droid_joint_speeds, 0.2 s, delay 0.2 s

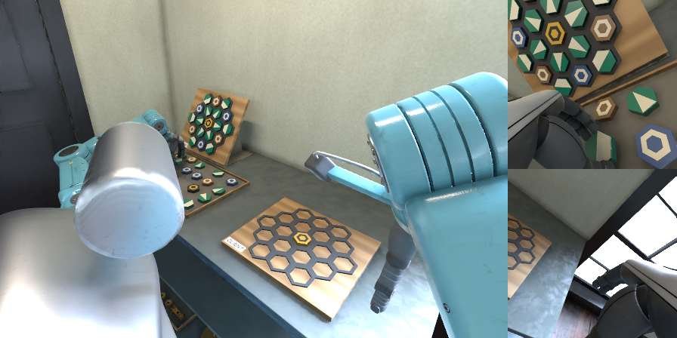R joints 155 59 -65 107 100 -115 50, 482 -297 296, 0 0 -100, 100 0 0, 96, tips 15 -12 123, 21 106 124, 4 106 125. L joints 116 96 -74 88 69 -74 34, 525 664 48, 0 0 -100, -75 -66 0, 39, tips 15 -20 124, 21 -74 125, 4 -74 125. Torso joints 29. Base. Camera 199 -374 550, 51 73 -46, 83 -56 3

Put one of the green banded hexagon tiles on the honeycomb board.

[0.00, 0.00, 0.00, 0.00, 0.00, 0.00, 0.00, 0.00, 0.000, 0.000, 0.000, 0.000, 0.000, 0.000, 0.000, 0.000, 0.000, -0.02, -0.09, 0.09, 0.27, 0.01, -0.12, 0.13, 0.74, 0.000, 0.000, 0.000, 0.000, 0.000, 0.000, 0.000, 0.000, 0.000, 0.000, 0.000, 0.000, 0.00]
